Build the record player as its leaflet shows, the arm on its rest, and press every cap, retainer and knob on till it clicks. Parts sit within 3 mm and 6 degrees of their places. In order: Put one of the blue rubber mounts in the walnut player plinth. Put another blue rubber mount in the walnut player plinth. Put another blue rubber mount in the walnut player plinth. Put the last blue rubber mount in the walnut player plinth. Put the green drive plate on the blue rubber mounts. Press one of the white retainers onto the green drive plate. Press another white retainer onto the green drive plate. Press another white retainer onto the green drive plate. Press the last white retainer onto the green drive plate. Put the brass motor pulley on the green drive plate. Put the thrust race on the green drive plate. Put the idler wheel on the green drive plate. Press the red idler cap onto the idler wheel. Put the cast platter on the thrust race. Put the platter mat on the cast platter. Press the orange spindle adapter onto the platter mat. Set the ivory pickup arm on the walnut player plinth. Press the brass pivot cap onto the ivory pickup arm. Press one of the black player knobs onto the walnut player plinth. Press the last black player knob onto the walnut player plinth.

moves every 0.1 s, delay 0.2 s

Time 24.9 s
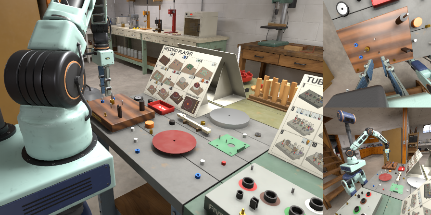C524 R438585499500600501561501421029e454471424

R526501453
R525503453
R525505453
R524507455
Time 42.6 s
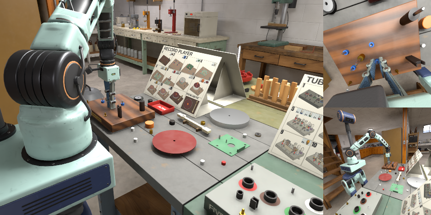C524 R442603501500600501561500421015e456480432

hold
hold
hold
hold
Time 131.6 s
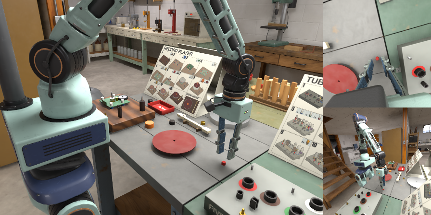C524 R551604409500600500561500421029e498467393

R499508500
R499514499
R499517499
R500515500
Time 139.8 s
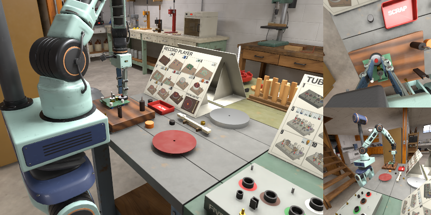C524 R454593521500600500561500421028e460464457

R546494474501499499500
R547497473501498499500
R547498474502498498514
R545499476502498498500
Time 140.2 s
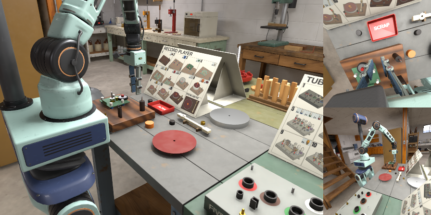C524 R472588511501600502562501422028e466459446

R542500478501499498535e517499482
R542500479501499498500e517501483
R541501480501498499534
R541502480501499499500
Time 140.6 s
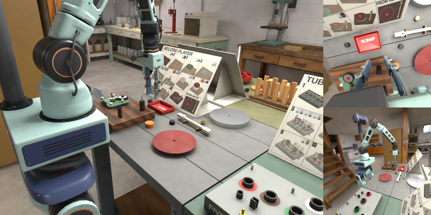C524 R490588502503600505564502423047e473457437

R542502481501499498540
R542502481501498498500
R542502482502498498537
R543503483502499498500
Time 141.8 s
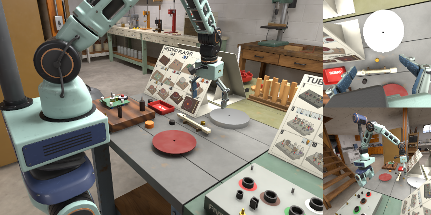C524 R552593480509599512570502429138e498470421

R534511512502498497500
R533512517
R531514522501499497500e515533513
R530515527502498497500
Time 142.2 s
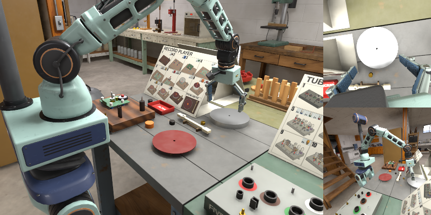C524 R569598483511598515572502431138e507482422

R529515530502499497500
R528515533501499497500
R522514529501499497500
R515510521501499497500
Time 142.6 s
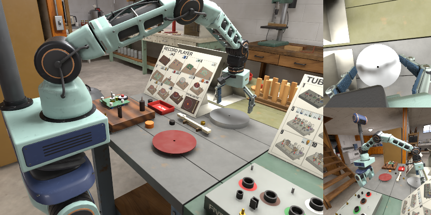C524 R581603493513598517574502432138e513499430

R508504512
R503501505
hold
hold
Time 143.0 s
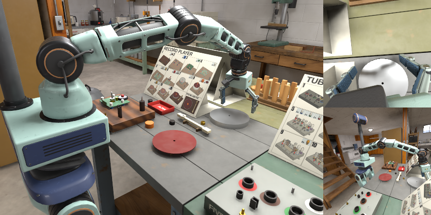C524 R589608504516597518575500434138e514513439

hold
hold
R500507501
R499515500
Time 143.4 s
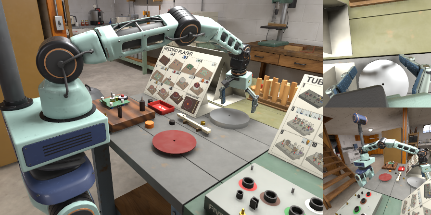C524 R590608504516597518575500433138e514513439

R497519499
R497518496
R497511489500499500500
R496504481
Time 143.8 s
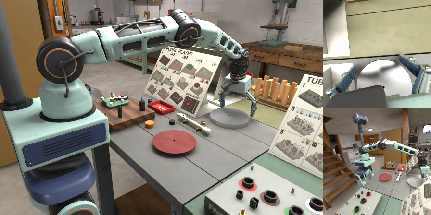C524 R589613504516597518575500434138e514515439

R498499470498499502500
R499500461496498504500
R499501456493499506500
R497501456491500508500
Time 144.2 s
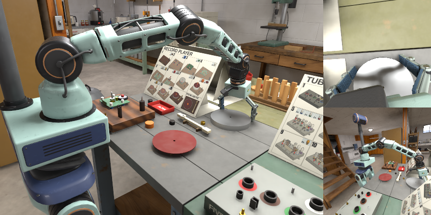C524 R588616496515597517575500434138e516512434

R496501458491500508500
R495502457492501508500
R493501457494502505500
R491500459497502503500
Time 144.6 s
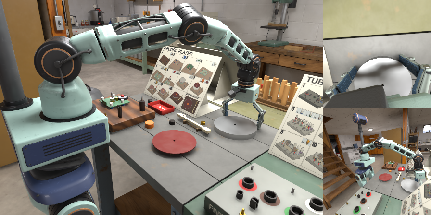C524 R587617478505600506576500435138e518511428

R488499460499503501500e501478472
R486500459499504501500
R484500460499503501500
R482500463500503501500
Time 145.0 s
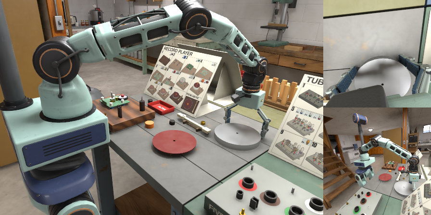C524 R584617460500600501573500432138e518504419

R478499465500503500500
R475499465500503500500
R474499467500504501500
R473500469499506501500
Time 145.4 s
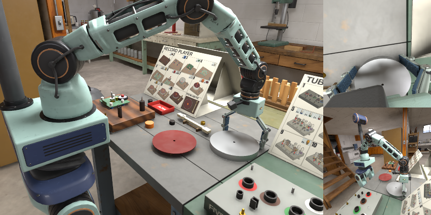C524 R577617445500600500570500429138e516493408

R471500470499507501500
R469500470500507501500
R469500472500507501500
R467500473500505501500
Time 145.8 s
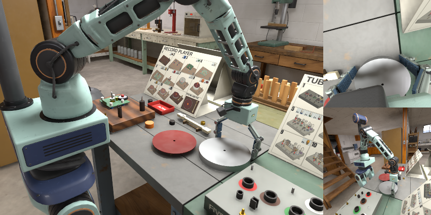C524 R566617430501600500565500424138e511483401

R465500475500503501500
R465500476e487485488
R464500477e488486489
R464500478499498501500e487486491
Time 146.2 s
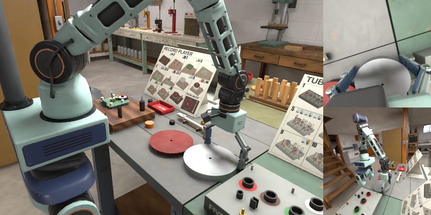C524 R550617417501600501557500418138e505475395

R464500479499496501500e487487492
R463500479500495501500
R464500477500493500500
R467500478500492500500
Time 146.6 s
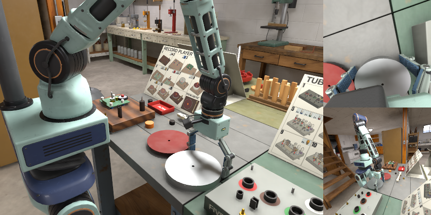C524 R535618407500600500559500420138e500469391

R475500483500494501500
R484500488499497501500
R492500493
hold
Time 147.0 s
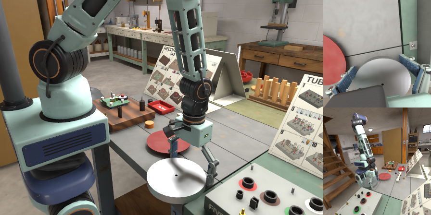C524 R522618398501600501567500425138e495465387

hold
hold
hold
R502493502
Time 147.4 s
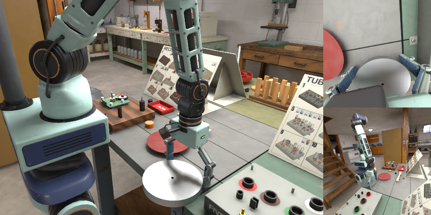C524 R519618396500600500568500426138e494464387

R503485503501501500500
R502475500502506499500
R500468496503512497500
R495472491507523496500
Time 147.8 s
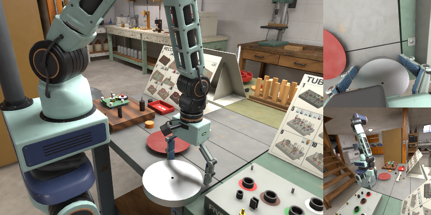C524 R520615396500600500568500426138e491462386

R489481486511533495500
R488486482513538495500
R488489483514538496483
R488491484516537498500
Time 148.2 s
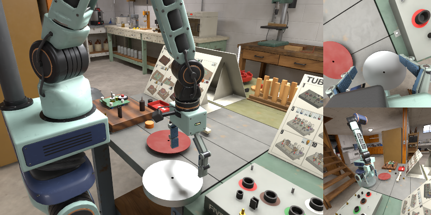C524 R518603393507599509539505408138e476454378

R487492484517536499464
R487494484518534500500
R487495484519535502467
R487496485520534503500
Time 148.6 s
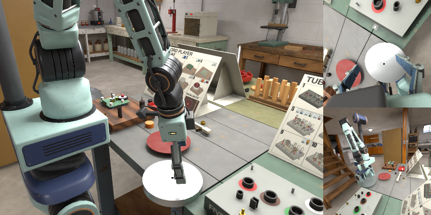C524 R513598385520595523485526405116e460453361

R487497485521534504476
R487498485522534505500
R488499485524533506480
R488501486525531508500e464523477
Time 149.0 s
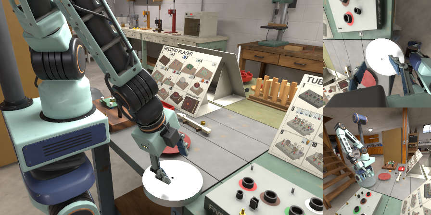C524 R507596379532587537440548436077e441460344

R488502487525529509500e470522481
R489504488526528510500
R489505489527527511500
R489506490528525512500
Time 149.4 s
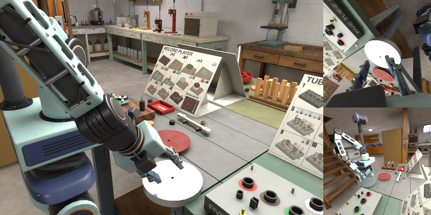C524 R501597372543576549416553492057e425470334

R490507491529524513500
R491508492530523515500
R491509493530521515500e500524485
R492510493531520516500e501526485
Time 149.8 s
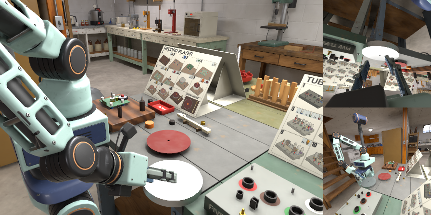C524 R497599368552561560415528545057e419479327

R492510494531518517500e504527485
R493510495531516517500
R493511496531514517500
R495508498520508511500
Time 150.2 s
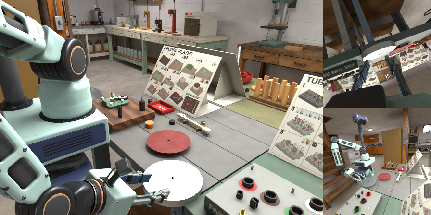C524 R493603365558546567430487570057e420490321

R499503499508503504500
hold
R500500500499500500500
R500500500
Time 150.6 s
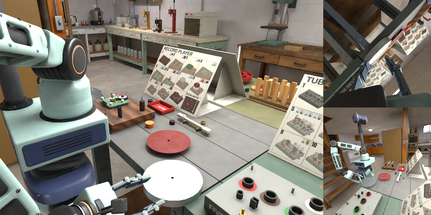C524 R491606363562533572449448568057e423499316

R500500500501500501500
R497504499513504507500
R495509497526509514500e507528490
R494512496533509518500e511538488
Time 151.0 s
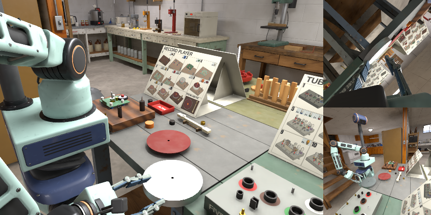C524 R491606364562533571449448568057e423499316

R493513497535508519500e514541489
R494513498535506520500e512539492
R494512498534504520500
R495509498527502515500
